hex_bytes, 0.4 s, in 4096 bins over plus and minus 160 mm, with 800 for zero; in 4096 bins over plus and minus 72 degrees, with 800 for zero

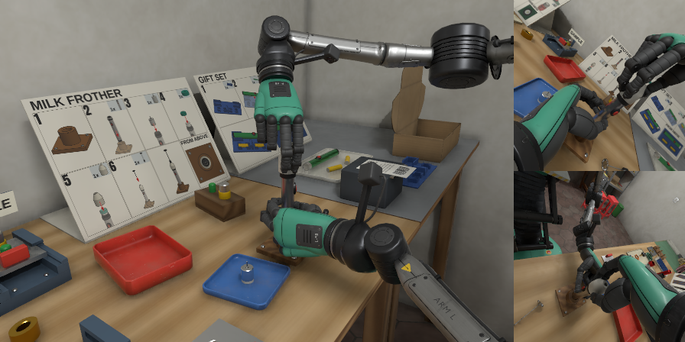R 48 212 632, 0 100 0, 5 0 -100, 23, tips 14 28 124, 23 65 125, 6 66 125, -10 43 56, -22 42 51. L 49 294 627, -6 17 98, 100 1 6, 16, tips 16 -32 124, 24 -63 125, 7 -63 125, -10 -43 56, -22 -42 51. Base. Camera 383, -1 34 94, 100 2 0

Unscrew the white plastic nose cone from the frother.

8048077D6800800800EAA800800800800800800800800800800800800800800800800800800800800800FCE800800800800800800800800800800800800800800800800800800
